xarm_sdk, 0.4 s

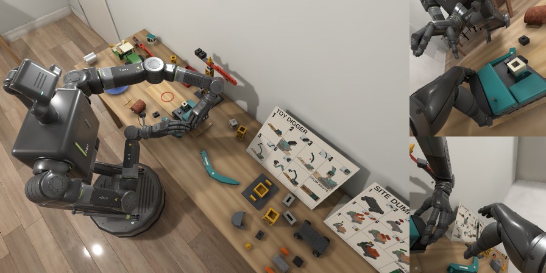R 455 101 181, 87 0 -50, 50 0 87, 96, tips 15 -12 123, 21 106 124, 4 106 125, -13 107 122, -28 104 102. L 532 227 91, -4 -1 -100, 76 64 -4, 96, tips 15 18 120, 21 -112 121, 4 -109 124, -13 -103 122, -28 -100 105. Base. Camera 544 -479 1138, 2 49 -87, 100 -3 0
right.set_servo_cartesian([454.6, 100.6, 181.3, 120.0, 0.1, 90.2])
right.set_gripper_position(850)
right.move_thumb(14.9, -12.0, 123.1)
right.move_index(21.1, 105.7, 124.2)
right.move_middle(4.0, 106.3, 125.3)
right.move_ring(-12.5, 106.7, 121.6)
right.move_little(-28.1, 104.4, 102.2)
left.set_servo_cartesian([532.4, 226.6, 91.0, -177.7, -1.1, 130.0])
left.set_gripper_position(850)
left.move_thumb(15.3, 17.6, 120.0)
left.move_index(21.4, -112.3, 121.5)
left.move_middle(4.1, -108.6, 124.4)
left.move_ring(-12.5, -102.8, 121.9)
left.move_little(-27.9, -100.3, 104.5)
base.move(0.0, 0.0, 0.0)

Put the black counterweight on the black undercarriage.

right.set_servo_cartesian([455.8, 100.8, 181.2, 120.0, 0.1, 90.2])
right.move_ring(-12.6, 106.7, 121.6)
left.set_servo_cartesian([532.3, 226.1, 97.1, -177.3, -1.3, 129.9])
left.move_thumb(15.4, -6.7, 124.7)
left.move_index(20.3, -90.8, 128.1)
left.move_middle(5.1, -99.5, 125.8)
left.move_ring(-12.6, -102.7, 121.9)
left.move_little(-28.3, -101.9, 104.2)
base.move(0.0, -0.1, 0.0)
